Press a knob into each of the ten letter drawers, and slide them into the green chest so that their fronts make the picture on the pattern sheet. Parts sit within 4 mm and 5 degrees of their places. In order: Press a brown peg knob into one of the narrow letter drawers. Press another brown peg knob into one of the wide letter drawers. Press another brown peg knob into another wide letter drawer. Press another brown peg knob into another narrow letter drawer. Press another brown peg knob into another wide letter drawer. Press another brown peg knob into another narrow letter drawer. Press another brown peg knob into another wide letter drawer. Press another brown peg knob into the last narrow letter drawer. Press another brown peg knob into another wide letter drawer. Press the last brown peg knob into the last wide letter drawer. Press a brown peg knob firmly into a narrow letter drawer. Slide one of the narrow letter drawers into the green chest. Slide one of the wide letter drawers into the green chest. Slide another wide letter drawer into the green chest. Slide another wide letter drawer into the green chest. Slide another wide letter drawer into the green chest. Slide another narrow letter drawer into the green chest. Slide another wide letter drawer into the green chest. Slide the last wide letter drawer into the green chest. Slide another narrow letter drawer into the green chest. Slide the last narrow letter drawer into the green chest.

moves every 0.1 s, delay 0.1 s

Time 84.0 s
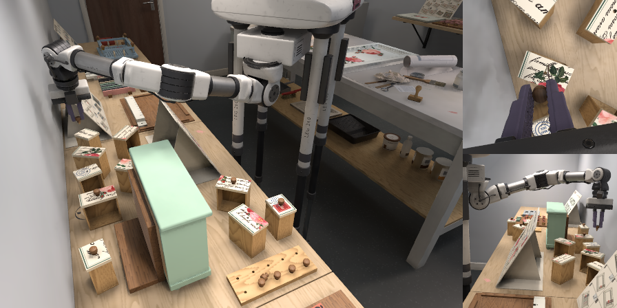C533 R374619491490598519590501543016e466573454

Re505478509
Re504480509
hold
hold
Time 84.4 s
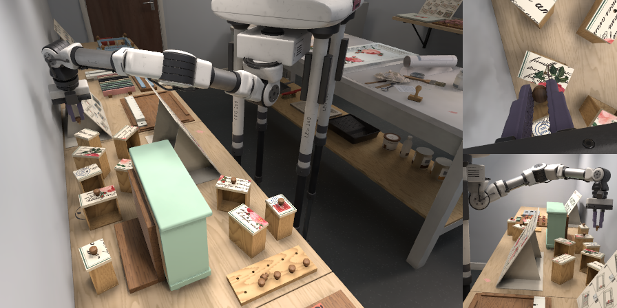C533 R374619491490598519590501543016e467565457

hold
R500503500
R501507500e500507496
R501514499e499514492
